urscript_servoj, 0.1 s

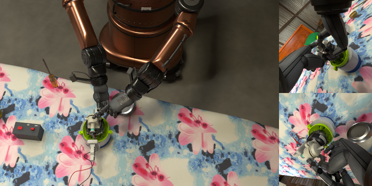R joints 9 92 44 48 85 -23 35, 754 21 173, 92 36 -12, -16 7 -99, 3, tips 15 28 91, 15 51 92, 6 37 62, -8 34 55. L joints 23 97 72 39 -70 32 -40, 731 60 159, 22 -17 -96, -71 64 -28, 5, tips 19 -60 89, 22 -120 82, 4 -34 54, -8 -32 49. Torso joints 11. Camera 1172 264 1273, -44 -11 -89, -25 97 1
servoj([0.1564, 1.5978, 0.7592, 0.8312, 1.4891, -0.3976, 0.6170]) # right
rq_move(245) # right
set_thumb([0.015, 0.028, 0.091]) # right
set_index([0.015, 0.051, 0.092]) # right
set_middle([0.006, 0.037, 0.062]) # right
set_ring([-0.008, 0.034, 0.055]) # right
servoj([0.3955, 1.6971, 1.2620, 0.6872, -1.2189, 0.5563, -0.7049]) # left
rq_move(240) # left
set_thumb([0.019, -0.060, 0.089]) # left
set_index([0.022, -0.120, 0.082]) # left
set_middle([0.004, -0.034, 0.054]) # left
set_ring([-0.008, -0.032, 0.049]) # left
set_torso([0.011])

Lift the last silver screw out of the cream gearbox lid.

servoj([0.1770, 1.6139, 0.8105, 0.8154, 1.5602, -0.4015, 0.5300]) # right
set_middle([0.006, 0.036, 0.062]) # right
set_ring([-0.008, 0.034, 0.056]) # right
servoj([0.3875, 1.6991, 1.2590, 0.6720, -1.2198, 0.5649, -0.7061]) # left
rq_move(248) # left
set_thumb([0.019, -0.059, 0.089]) # left
set_index([0.022, -0.116, 0.086]) # left
